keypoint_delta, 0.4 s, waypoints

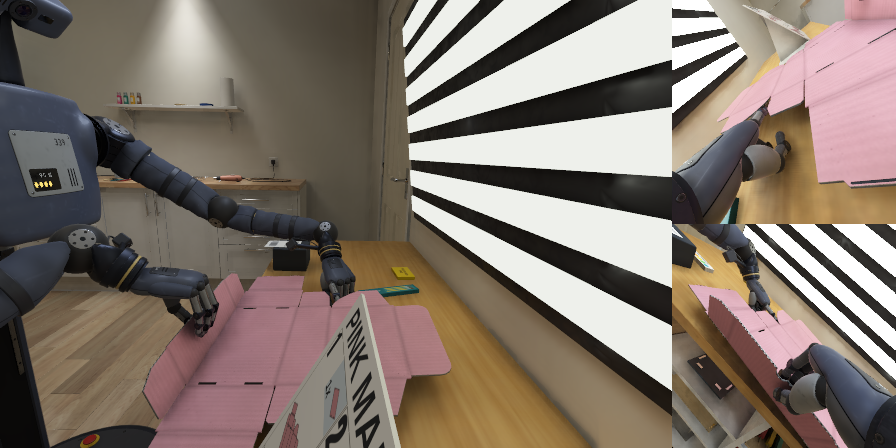R -234 299 508, 27 96 9, 91 -29 30, 0, tips 16 38 124, 22 54 126, 4 48 125, -12 46 120, -28 49 109. L 1 388 726, 6 98 -20, -28 21 94, 2, tips 33 -77 95, 25 -148 91, 5 -40 64, -10 -38 59, -22 -38 57. Base. Camera 376, 0 22 98, 100 -2 0

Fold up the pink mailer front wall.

R497528500499500499499501500t496519492i499489496m500495498r500499499l501500499 L500500499503498486500499495t500500501i506507510m500500501r499501500l500500500 B500500500
